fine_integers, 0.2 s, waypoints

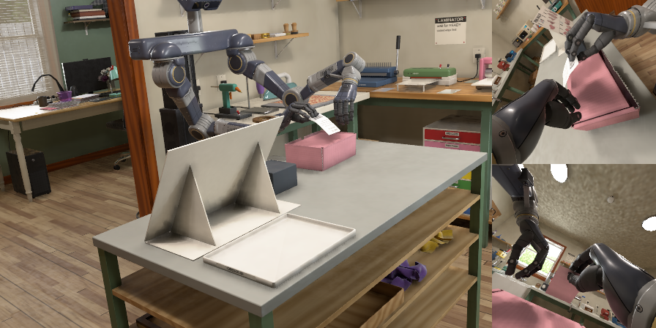R 566 49 1024, 95 23 -20, 20 1 98, 0, tips 16 42 123, 21 53 124, 4 53 124, -12 53 121, -28 51 109. L 608 164 985, 1 -4 -100, -21 98 -4, 4, tips 15 -37 125, 21 -56 125, 4 -57 125, -12 -57 122, -27 -59 110. Base. Camera 1645 -1496 1385, -66 70 -27, 74 66 -9
56591,4912,102427,12526,15302,12934,0,1550,4240,12305,2063,5308,12436,407,5312,12447,-1203,5278,12060,-2756,5065,10931,60763,16423,98496,-3277,31214,-570,411,1508,-3715,12484,2091,-5594,12523,407,-5659,12540,-1241,-5671,12190,-2735,-5904,10960,0,0,0

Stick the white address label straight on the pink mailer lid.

56295,4962,101224,12565,15388,12931,0,1572,5191,11969,2008,4363,12019,438,4860,12195,-1200,5261,12052,-2753,5134,10924,60756,16418,98495,-3276,31211,-555,366,1513,-3719,12486,2090,-5571,12575,409,-5614,12586,-1243,-5746,12190,-2742,-5896,10961,14,-9,1
